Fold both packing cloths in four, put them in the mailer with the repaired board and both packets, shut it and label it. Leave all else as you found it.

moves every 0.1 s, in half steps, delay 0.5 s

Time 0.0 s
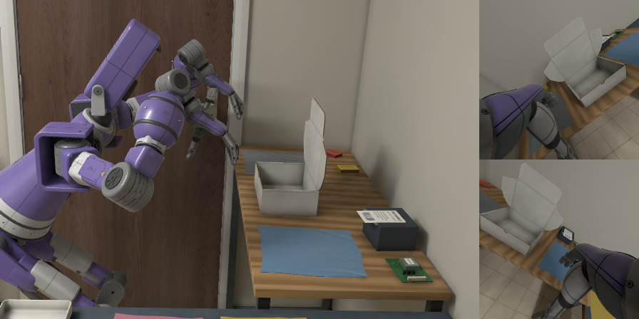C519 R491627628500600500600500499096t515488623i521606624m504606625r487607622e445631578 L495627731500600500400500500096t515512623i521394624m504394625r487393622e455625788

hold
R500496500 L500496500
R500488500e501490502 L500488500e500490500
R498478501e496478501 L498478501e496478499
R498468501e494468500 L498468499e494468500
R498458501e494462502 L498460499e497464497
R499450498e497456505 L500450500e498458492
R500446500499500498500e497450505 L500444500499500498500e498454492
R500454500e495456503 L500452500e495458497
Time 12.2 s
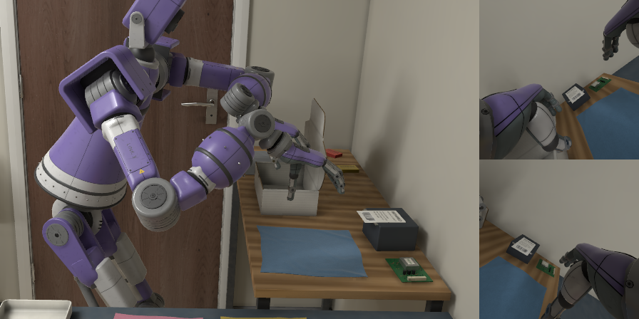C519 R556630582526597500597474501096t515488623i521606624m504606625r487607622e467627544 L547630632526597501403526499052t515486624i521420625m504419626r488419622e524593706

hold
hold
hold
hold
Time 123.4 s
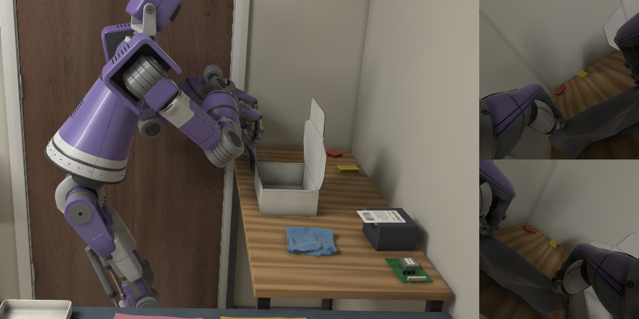C519 R523649746521598502597479507000t516538626i521551626m505549626r488547622e499635673 L522648789520598503403520485000t514454623i521450625m504452624r487453622e430651784

hold
hold
hold
hold
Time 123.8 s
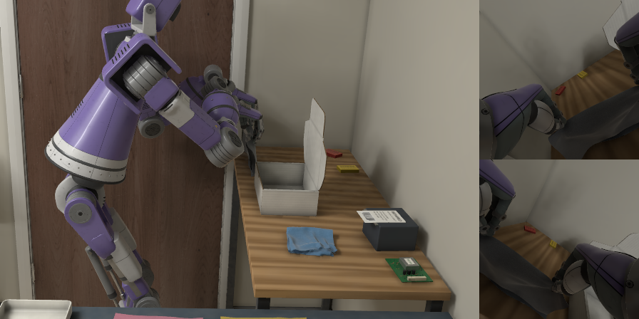C519 R523649746521598502597479507000t516538626i521551626m505549626r488547622e499635673 L522648789520598503403520485000t514454623i521450625m504452624r487453622e430651784

hold
hold
hold
hold
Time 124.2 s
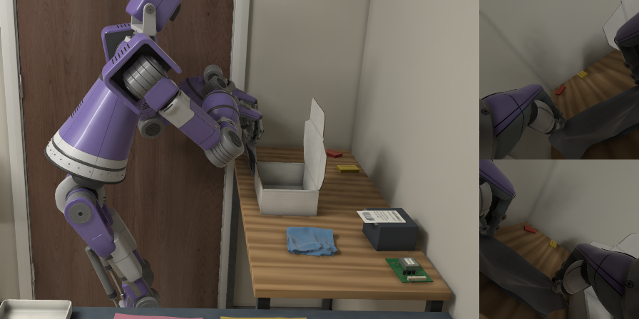C519 R523649746521598502597479507000t516538626i521551626m505549626r488547622e499635673 L522648789520598503403520485000t514454623i521450625m504452624r487453622e430651784

hold
hold
hold
hold
hold
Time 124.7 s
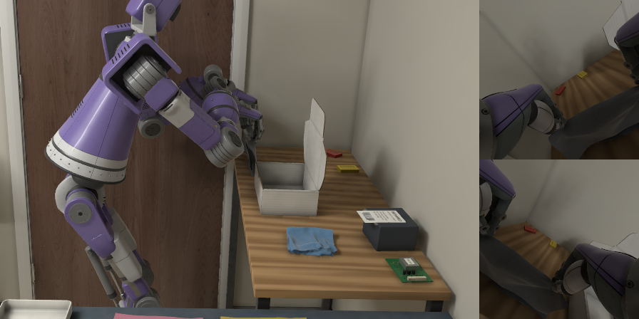C519 R523649746521598502597479507000t516538626i521551626m505549626r488547622e499635673 L522648789520598503403520485000t514454623i521450625m504452624r487453622e430651784

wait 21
R504504501499500502500 L504508499499502502500
R511510501499500504500 L508516500499502504500
R521518503500500506500 L515522502500500508500e517500493
R528524503499500511500 L523528502499500511500
R532522502497500513500 L530528503497500513500
R532520502499500513500 L535526505497502513500
R534520503499500513500e510492497 L535524505499500513500
R534524503499500513500e510490497 L533524502499500511500
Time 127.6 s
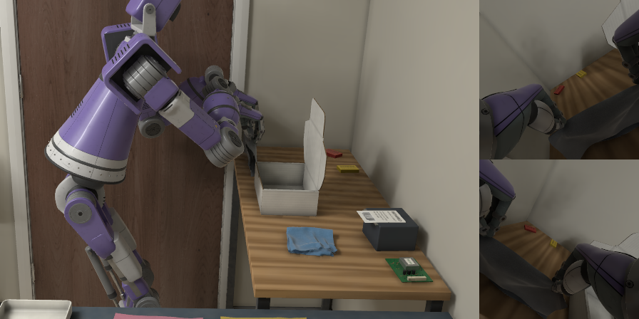C519 R524650746520598502598480507000t516538626i521551626m505549626r488547622e499635673 L522650789519598503403519486000t514454623i521450625m504452624r487453622e430651784

R535524501499500513500 L535524499499500511500
R533524502499500513500 L535524501499500511500
R533524502501500512500 L534526503499500513500
R534524503501500510500 L532526504499500513500
